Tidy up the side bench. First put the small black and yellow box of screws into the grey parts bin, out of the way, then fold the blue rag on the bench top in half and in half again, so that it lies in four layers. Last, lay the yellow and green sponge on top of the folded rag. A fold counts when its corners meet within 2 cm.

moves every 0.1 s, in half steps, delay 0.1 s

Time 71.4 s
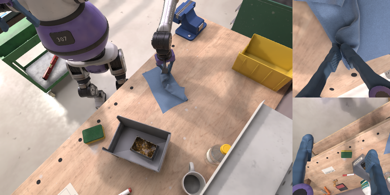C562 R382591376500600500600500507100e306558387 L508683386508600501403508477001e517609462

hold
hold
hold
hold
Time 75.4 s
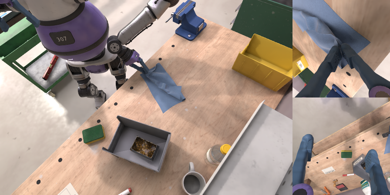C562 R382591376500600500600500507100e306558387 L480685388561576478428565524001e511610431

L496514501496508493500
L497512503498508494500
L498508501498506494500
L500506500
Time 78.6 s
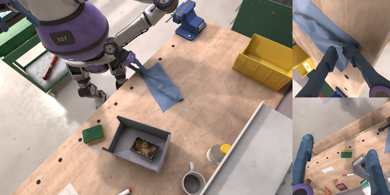C562 R382591376500600500600500507100e306558387 L476687389564571471434570528015e509612426

L491482505
L491478505
L491478505
L490476503
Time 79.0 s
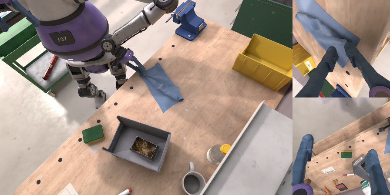C562 R382591376500600500600500507100e306558387 L474682390564571471434570528015e509611426

L490474503
L493472504
L497474503
L498482501
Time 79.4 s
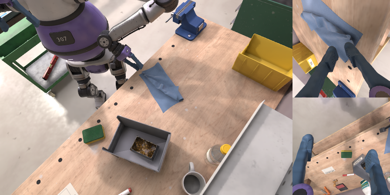C562 R382591376500600500600500507100e306558387 L473676390564571471434570528015e510609426

L500488500
L500494500
hold
hold
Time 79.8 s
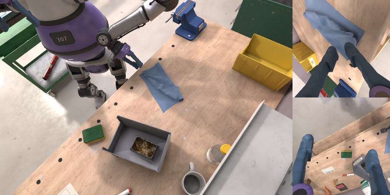C562 R382591376500600500600500507100e306558387 L472675390564571471434570528015e510609427

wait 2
L504500499498498504500
L507498499499496508500
L510498499499496508500
L512498498498496510500
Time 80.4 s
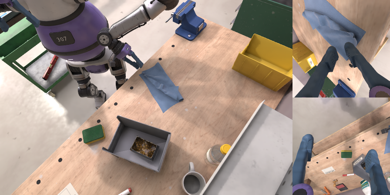C562 R382591376500600500600500507100e306558387 L474675390562574472431568526015e511608431

L513498497499496514500
L514496498499494517500
L516496497496494517500
L519496495497494518500
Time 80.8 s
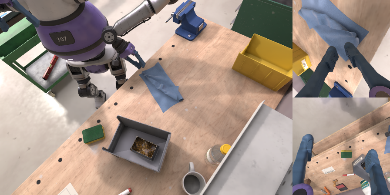C562 R382591376500600500600500507100e306558387 L477674390554580473423560522015e515608441

L522494492498492520500
L524494491497492521500
L526494491495492522500
L529494491497490524500
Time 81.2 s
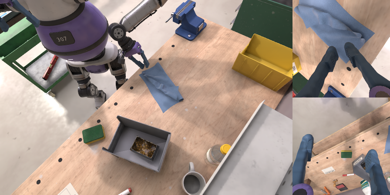C562 R382591376500600500600500507100e306558387 L482673388543587474414548516015e517608455

L532496491497490524500
L534498490496490527505
L536496490496490527500
L537494488496490527500
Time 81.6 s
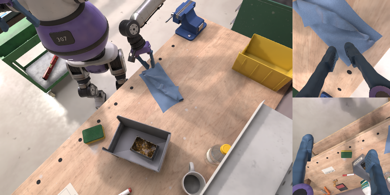C562 R382591376500600500600500507100e306558387 L489672386527593475405530508018e517610467

L538498486496490529500
L540500485494488531500e494514534
L540500485495488528500
L540500485496488529500
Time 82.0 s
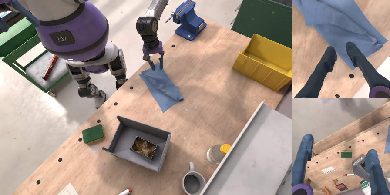C562 R382591376500600500600500507100e306558387 L498671383508596473400508499020e516612474

L538502486494488531500
L537502485494488531500
L537504485496488529500
L537506485496488529500
